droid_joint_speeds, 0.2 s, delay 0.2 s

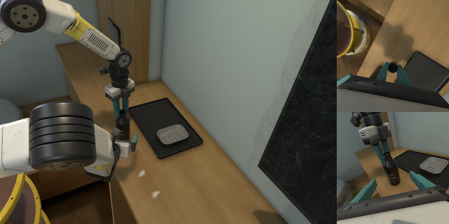R joints 28 58 25 121 -66 -37 -11, 617 21 86, 48 77 -42, 85 -53 -1, 110. L joints -18 52 -27 88 17 44 96, 672 149 84, 0 0 -100, 96 30 0, 29. Camera 379 -696 849, 40 65 -65, 88 -47 7

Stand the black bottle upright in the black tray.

[-0.05, 0.05, -0.01, -0.04, 0.06, -0.02, -0.06, 0.08, -0.17, -0.12, -0.22, 0.00, 0.10, 0.18, 0.55, 0.83]
